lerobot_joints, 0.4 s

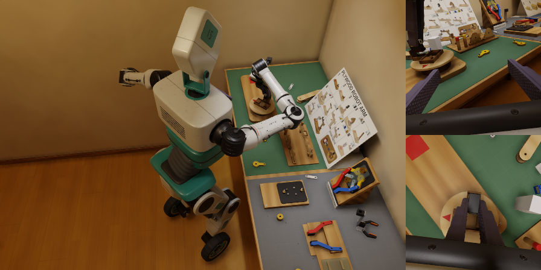R joints 80 11 -77 89 -120 92 64, 536 18 114, 36 6 -93, 17 -98 0, 19. L joints -29 64 -9 125 -38 34 -103, 323 121 80, 33 -93 -18, -94 -33 0, 128. Torso joints 310. Base. Camera -521 -830 1407, 37 51 -77, 77 -64 -5
{"right_j1.pos": 79.7, "right_j2.pos": 10.8, "right_j3.pos": -76.9, "right_j4.pos": 89.4, "right_j5.pos": -120.1, "right_j6.pos": 92.1, "right_j7.pos": 64.1, "right_grip.pos": 15, "left_j1.pos": -28.8, "left_j2.pos": 63.6, "left_j3.pos": -9.0, "left_j4.pos": 124.8, "left_j5.pos": -38.4, "left_j6.pos": 33.9, "left_j7.pos": -102.8, "left_grip.pos": 100, "t1.pos": 310.4, "forward.pos": 0.0, "left.pos": 0.0, "turn_left.pos": 0.0}

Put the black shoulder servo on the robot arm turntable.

{"right_j1.pos": 79.2, "right_j2.pos": 11.0, "right_j3.pos": -77.0, "right_j4.pos": 89.4, "right_j5.pos": -120.4, "right_j6.pos": 91.5, "right_j7.pos": 64.2, "right_grip.pos": 0, "left_j1.pos": -28.8, "left_j2.pos": 63.6, "left_j3.pos": -9.0, "left_j4.pos": 124.8, "left_j5.pos": -38.4, "left_j6.pos": 33.9, "left_j7.pos": -102.8, "left_grip.pos": 100, "t1.pos": 310.4, "forward.pos": -0.1, "left.pos": 0.0, "turn_left.pos": 0.0}
